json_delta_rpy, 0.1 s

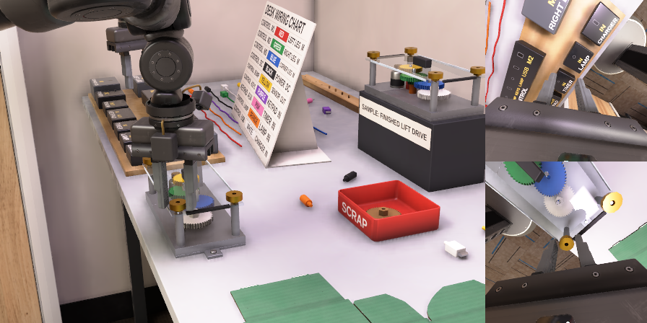R 406 -337 890, -1 0 -100, 85 -52 -1, 33. L 434 192 953, 0 0 -100, -94 -33 0, 35. Base. Camera 251 -1207 1272, 27 90 -35, 95 -30 -3

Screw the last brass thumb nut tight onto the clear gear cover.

{"right": {"position": {"x": -0.5, "y": -0.2, "z": 0.3}, "rotation": {"roll": -0.1, "pitch": 0.1, "yaw": 11.3}}}
